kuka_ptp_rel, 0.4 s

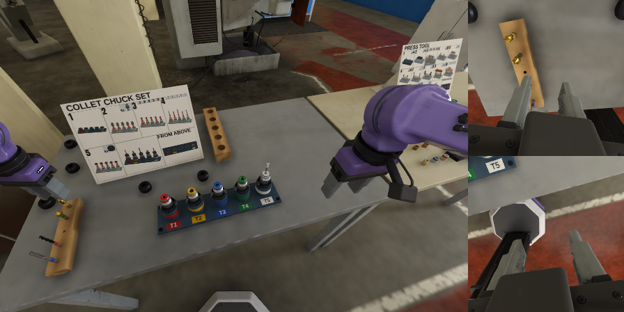R joints 154 68 50 131 -25 -113 81, 356 -247 1104, 1 0 -100, 19 -98 0, 59. L joints 113 99 80 113 -42 -128 60, 383 482 1033, 1 -1 -100, -1 -100 1, 37. Torso joints 762. Base. Head 0 49. Camera 128 0 1475, 66 0 -75, 0 -100 0

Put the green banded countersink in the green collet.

R: PTP_REL {A1 0.02, A2 0.08, A3 -0.01, A4 0.00, A5 0.00, A6 -0.06, A7 -0.01}
L: PTP_REL {A1 -0.20, A2 2.71, A3 -5.47, A4 -3.15, A5 -8.46, A6 8.47, A7 -10.86}
